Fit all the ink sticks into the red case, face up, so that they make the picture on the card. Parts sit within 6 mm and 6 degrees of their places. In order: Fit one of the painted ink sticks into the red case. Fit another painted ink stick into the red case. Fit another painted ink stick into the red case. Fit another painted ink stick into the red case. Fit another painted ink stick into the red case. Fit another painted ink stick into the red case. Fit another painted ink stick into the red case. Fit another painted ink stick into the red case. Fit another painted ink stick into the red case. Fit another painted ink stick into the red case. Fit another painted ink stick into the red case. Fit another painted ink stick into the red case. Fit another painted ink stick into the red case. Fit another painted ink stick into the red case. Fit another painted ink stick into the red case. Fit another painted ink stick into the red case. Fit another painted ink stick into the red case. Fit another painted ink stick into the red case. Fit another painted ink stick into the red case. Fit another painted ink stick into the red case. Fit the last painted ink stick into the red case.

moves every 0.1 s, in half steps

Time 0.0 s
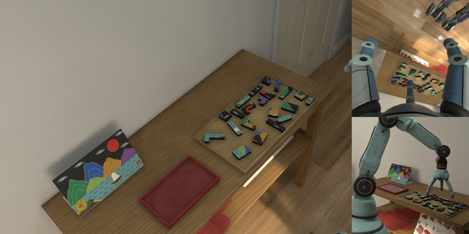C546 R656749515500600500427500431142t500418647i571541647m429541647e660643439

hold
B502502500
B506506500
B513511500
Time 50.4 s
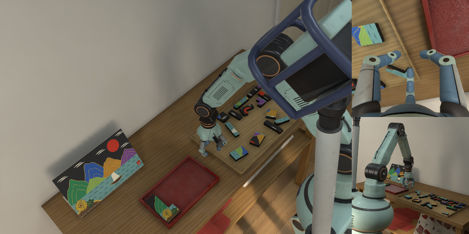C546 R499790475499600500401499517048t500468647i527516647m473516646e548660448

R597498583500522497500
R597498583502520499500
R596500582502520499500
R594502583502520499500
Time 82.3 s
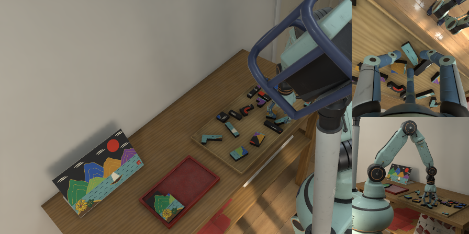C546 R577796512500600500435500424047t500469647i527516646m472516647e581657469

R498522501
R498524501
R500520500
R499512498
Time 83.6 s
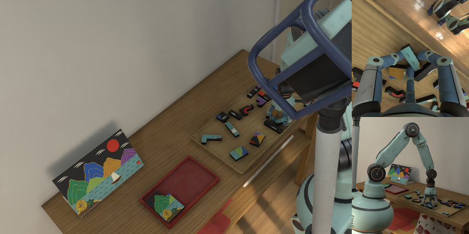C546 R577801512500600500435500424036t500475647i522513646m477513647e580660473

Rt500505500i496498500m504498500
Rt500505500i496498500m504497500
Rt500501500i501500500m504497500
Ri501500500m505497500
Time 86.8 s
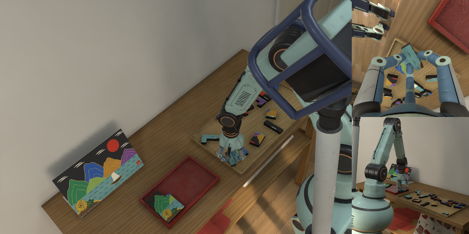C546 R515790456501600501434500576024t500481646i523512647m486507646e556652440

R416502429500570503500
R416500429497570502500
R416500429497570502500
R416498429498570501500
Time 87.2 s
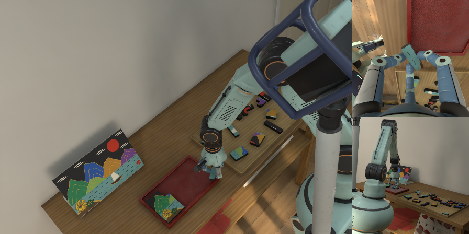C546 R497789441501600500482500598024t500481646i523512647m486507646e547655434

R419500432498568501500
R420502434500564503500
R428506438500550503500
R437510444498534501500
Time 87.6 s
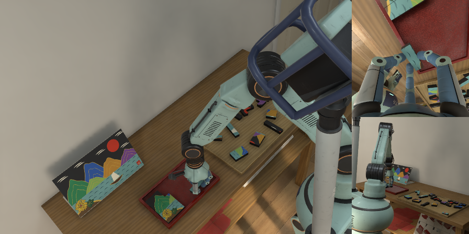C546 R482790428500600501521499598024t500481646i523512647m486507646e538660427

R450514457500518500500
R463516468500506500500
R476514480498502501500
R486512490
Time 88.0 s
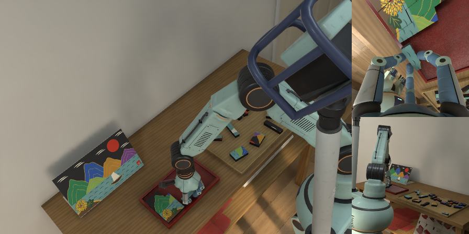C546 R473793420501600500529500596024t500481646i523512647m486507646e532666423

hold
R500504500
hold
R500500500
hold
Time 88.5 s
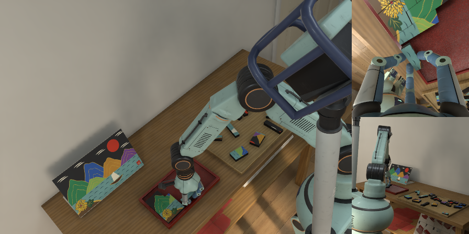C546 R473794420500600500529500596024t500481646i523512647m486507646e531667423

R500504500501500504500
R502508499500502507500
R502512499
R500514500
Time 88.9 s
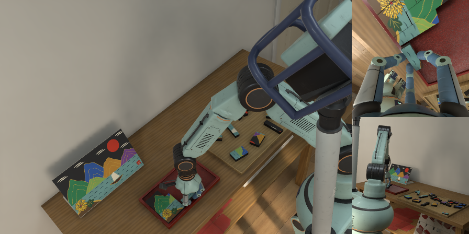C546 R473796420497600500530501595024t500481646i523512647m486507646e531667423

R497514500
R499514498
R499508498
R498502497
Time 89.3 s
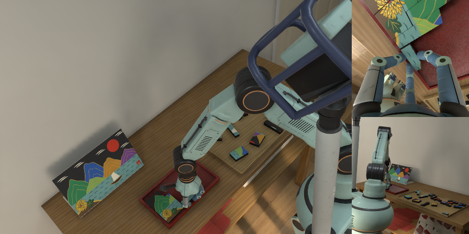C546 R473798420497600500530501595024t500481646i523512647m486507646e530668423

hold
hold
hold
R499500498
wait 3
Rt500499500m501501500
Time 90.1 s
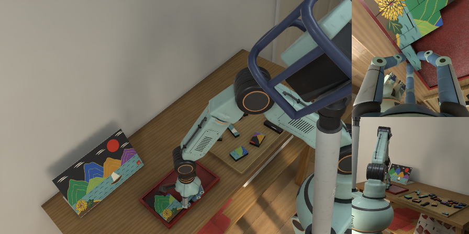C546 R473798419497600500530501595024t500481646i522513647m486507646e529668423

Rt500494500i500500499m495504500
Rt500489501i504502500m489508501
Rt500489501i505503500m487508501
Rm490507501
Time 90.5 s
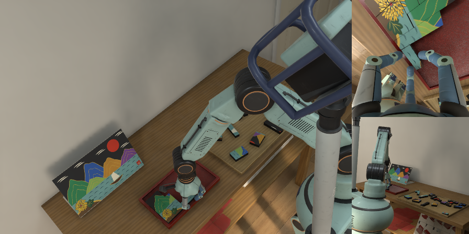C546 R472798419497600500530501595042t500471647i526515647m476514647e529668423

Rm495503500
hold
hold
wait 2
R500490500t500492500i506504500m493504500
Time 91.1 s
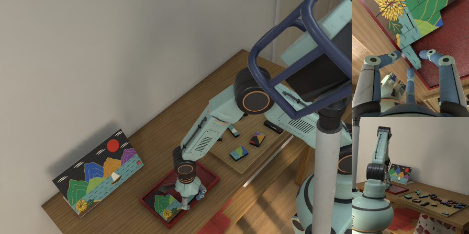C546 R473798419497600500530501595047t500469647i527516647m473516647e529668423

R503476505
R522466521500498500500
R543466541500494500500
R564478563500490500500
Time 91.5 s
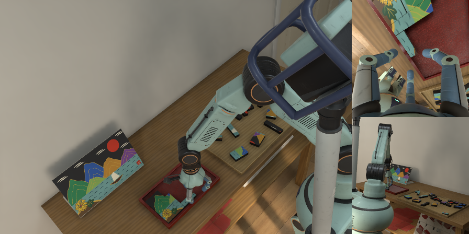C546 R477792424497600500528501596061t500461647i533519647m467519647e535663425

R578492580500486497500
R586500584500484497500
R588504585500482497500
R591504585502482496500
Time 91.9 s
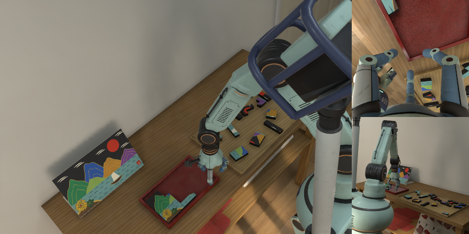C546 R498792444498600499515501599062t500461647i533519647m466520647e545657434

R590502583502484496500
R587500583500484497500
R583498581500484497500
R574500571503486498500
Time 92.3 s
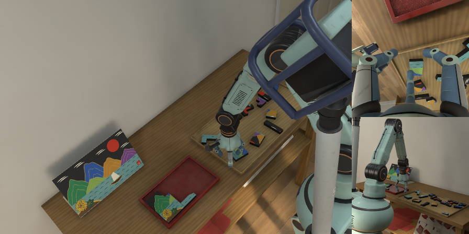C546 R516791462499600499503501600062t500461647i533519647m466520647e554653442

R561504560503490498500
R545514544500494497500
R532522531
R519522521
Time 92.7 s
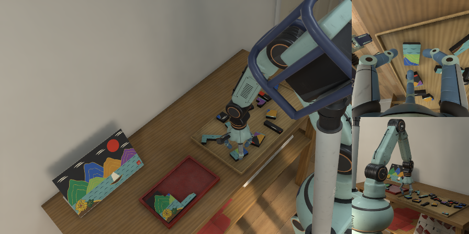C546 R526795471500600499499501600062t500461647i533519647m466520647e557654448

R510514510
R503508505
hold
hold
hold
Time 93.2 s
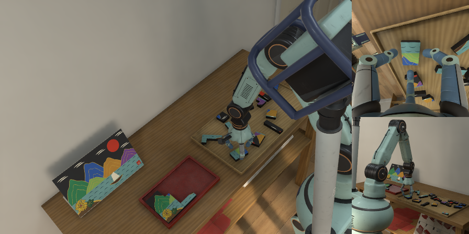C546 R526796472500600500499500600062t500461647i533519647m466520647e557655450

R500510500
R500520500
R501522502
R501518502
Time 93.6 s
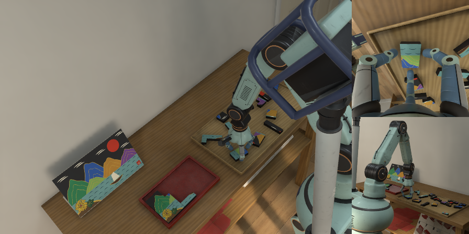C546 R526799472500600500499500600062t500461647i533519647m466520647e554657451

R500512500
R500506500
hold
hold
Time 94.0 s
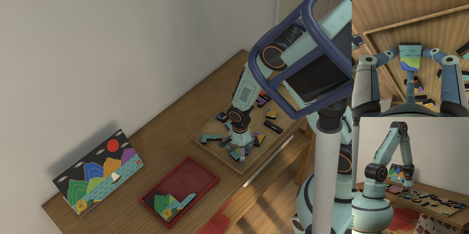C546 R527801472500600500499500600062t500461647i533519647m466520647e553658452

hold
Rt500506500i495497500m504497500
hold
Rt500506500m505497500
Rt500506500i495497500m505498500
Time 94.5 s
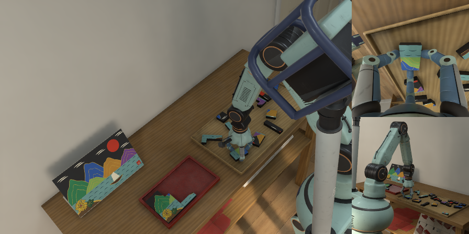C546 R527801472500600500499500600052t500467647i529517647m470517647e553658452

Rt500506500i495497500m505498500
Rt500502499i498499499m501500499
Rt500504498i494496497m505497498
hold
Ri495496498
hold
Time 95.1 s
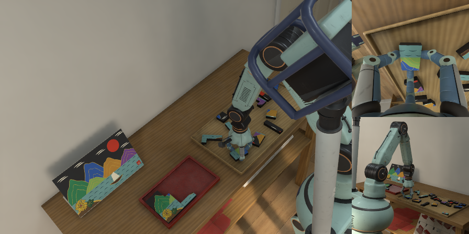C546 R527801472500600500499500600049t500468647i528516646m472516646e553658452

hold
hold
R499488498
R498474497
R487456492500494500500
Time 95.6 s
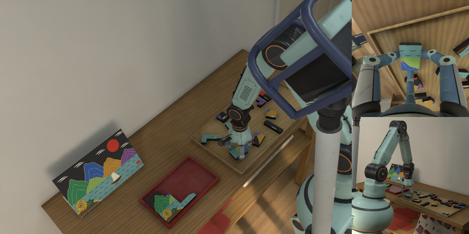C546 R526798471500600500498500600049t500468647i528516646m472516646e555657451

R474444484500482500500
R452454470500462500500
R434476458500444500500
R426492457500434500500
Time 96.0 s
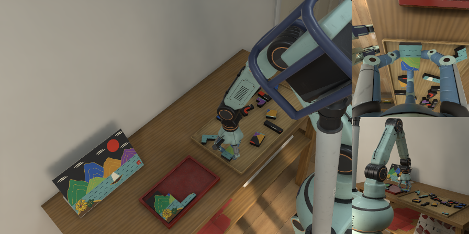C546 R515790464500600501466499594049t500468647i528516646m472516646e556653443

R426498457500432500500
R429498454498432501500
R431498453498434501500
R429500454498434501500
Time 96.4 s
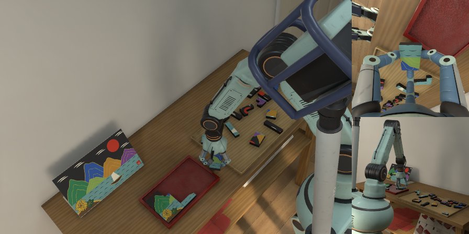C546 R499789454500600500424500565049t500468647i528516646m472516646e549656439

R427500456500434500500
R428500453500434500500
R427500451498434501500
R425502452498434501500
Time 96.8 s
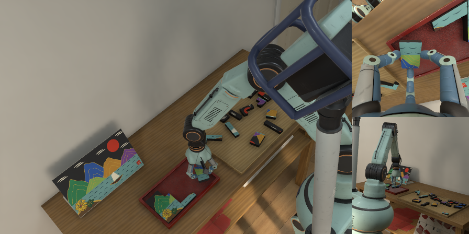C546 R483789444500600500402500520044t500470646i526515646m474515646e540660435

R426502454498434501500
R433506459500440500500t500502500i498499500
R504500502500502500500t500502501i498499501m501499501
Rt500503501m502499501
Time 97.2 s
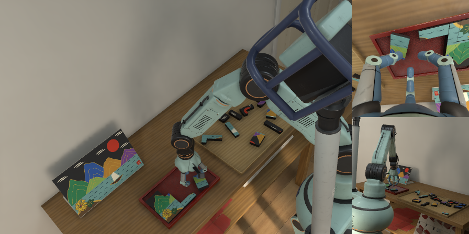C546 R477790440501600500400501501038t500473646i523513646m476514646e535665432

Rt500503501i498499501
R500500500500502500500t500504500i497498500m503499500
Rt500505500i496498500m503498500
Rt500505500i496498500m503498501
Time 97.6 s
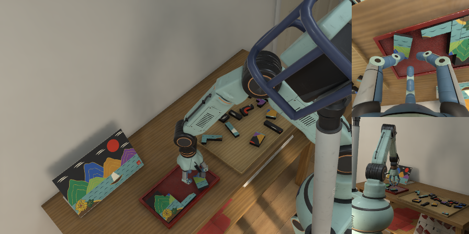C546 R477789440500600500400500502030t500478647i520511646m479512646e536663432

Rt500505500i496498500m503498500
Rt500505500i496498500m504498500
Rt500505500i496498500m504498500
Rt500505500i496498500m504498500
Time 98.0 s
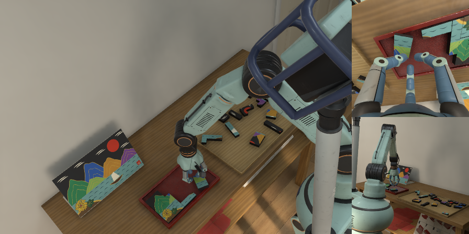C546 R477789440500600500400500502020t500484647i515509646m483510646e536663432

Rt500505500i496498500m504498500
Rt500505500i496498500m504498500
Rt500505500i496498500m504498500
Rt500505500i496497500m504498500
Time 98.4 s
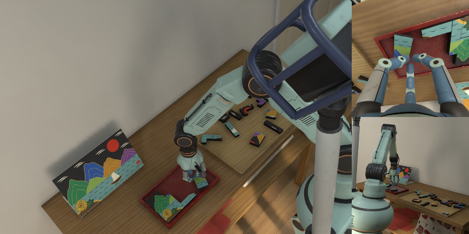C546 R477789440500600500400500502011t500489647i512507647m487508647e536663432

Rt500505500i496497500m504497500
Rt500505500i496497500m504497500
R503500500499502498500t500494500i505503500m497501500
R510500503495510496500t500483499i516509500m486508500
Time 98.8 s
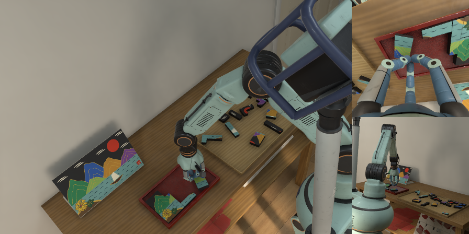C546 R478789440501600499400501504007t500491647i510506647m489506647e536663432

R517502507493520493500t500471500i525514500m476514500
R523510508491524491500t500474500i521512500
R522520507491524491500t500483500
R512520504494514495500
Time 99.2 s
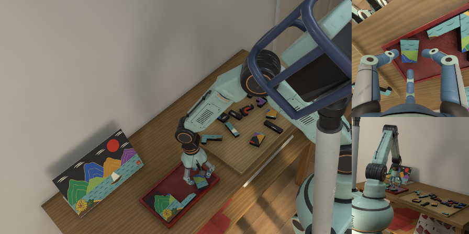C546 R482792442506600493402508520059t500462647i532518647m467519647e536665435

R504514499
R502508499
hold
hold
hold
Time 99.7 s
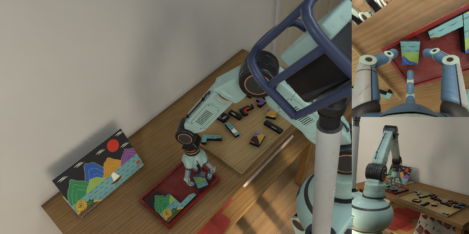C546 R483794441507599492402508521062t500461647i534519647m466519647e535666436

R502512499
R503522498
R502524499
R500518500
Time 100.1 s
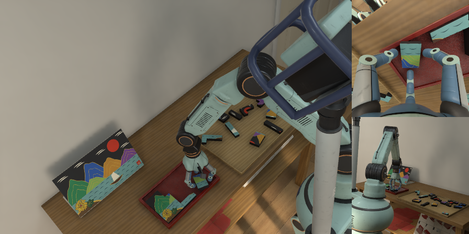C546 R483797441507599492402508520062t500461647i534519647m466519647e533668436

R500512500
R500506500
hold
hold
Rt500505500i495498500m505497500
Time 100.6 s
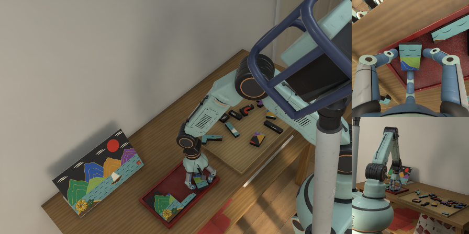C546 R483799441507599492402508520062t500461647i534519647m466519647e532669436

hold
Rt500505500i495498500
Rt500505500i496497500m505497500
Rt500505500i496497500m505498500
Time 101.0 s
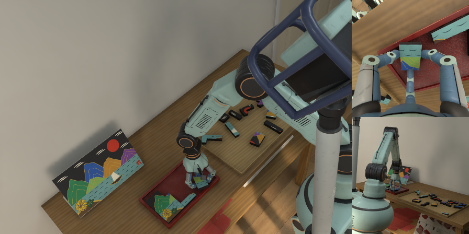C546 R483799441506599492402508520050t500467647i528517647m472516647e532669436

Rt500501500i499499500m505497500
Rt500503499i496498499m504498499
Ri495497498m504497498
Rt500504498m503498498
Rt500504499
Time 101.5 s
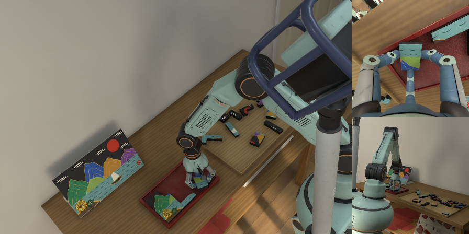C546 R483799441506599492402508520048t500468646i528516647m473515646e532669436

Ri496497499
hold
hold
R499488498
R498472497500498503500
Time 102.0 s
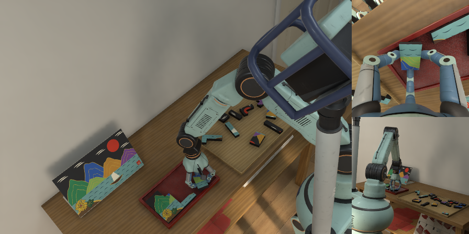C546 R483799441507599492402508520048t500468647i528517647m473515646e533668436

R481458491501486504500
R463452482505470507500
R443470474507454507500
R432496469509446509500
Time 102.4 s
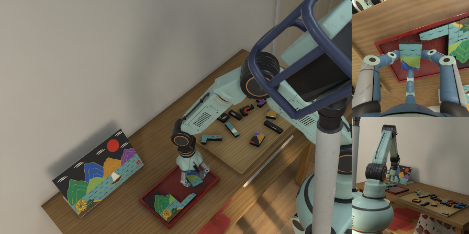C546 R475790438503600496400503500048t500468647i528517647m473515646e534665432

R440516474507456507500
R455520480503472505500
R473520489502486503500
R487516495
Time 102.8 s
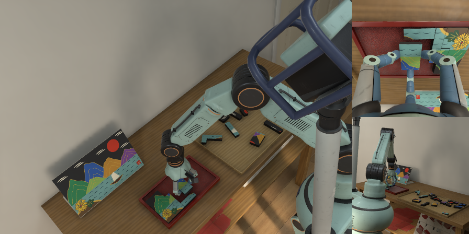C546 R465794433500600500403500476048t500468647i528517647m473515646e528671429

hold
R497502500
hold
hold
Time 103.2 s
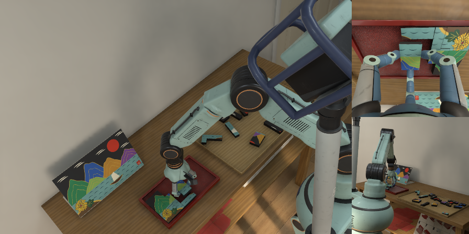C546 R464795433500600500403500476048t500468647i528517647m473515646e527672429

R500502500497500500500
R498506501
R498510501497500500500i496496498
R501510502
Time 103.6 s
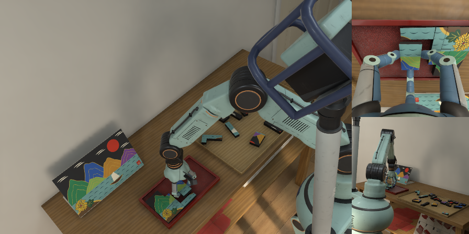C546 R464796433500600498403500476048t500468647i528516646m473515646e527673430

R501512502
R500512500
R499514498
R500512497
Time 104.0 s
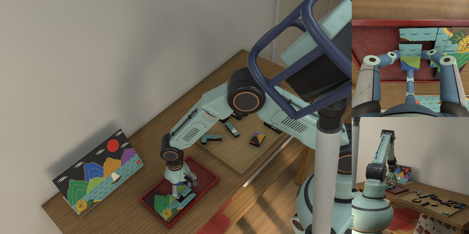C546 R464799433500600498403500476048t500468647i528516646m473515646e525675430

R502506496
R505500497
R507500495
R505500494
